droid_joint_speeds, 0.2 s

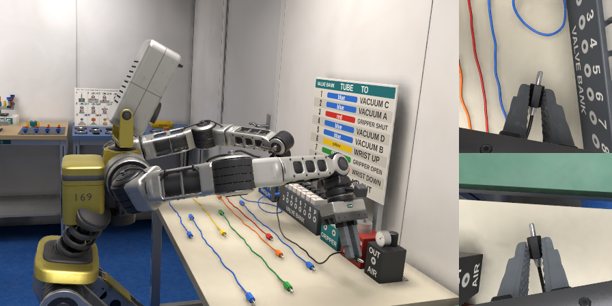R joints 119 51 -121 74 -98 92 -89, 529 -466 98, 9 -46 -88, -96 -28 5, 15. L joints 106 -7 -100 49 -89 102 -56, 544 11 92, 15 34 -93, 94 -33 3, 15. Torso joints 240. Base. Camera -87 -1348 521, 31 93 -19, 95 -31 6

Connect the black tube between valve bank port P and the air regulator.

[0.06, 0.07, -0.01, 0.19, -0.06, -0.20, -0.53, 0.89, 0.05, 0.03, 0.06, 0.19, -0.08, -0.22, -0.44, 0.89, 0.003, 0.000, 0.000, 0.00]
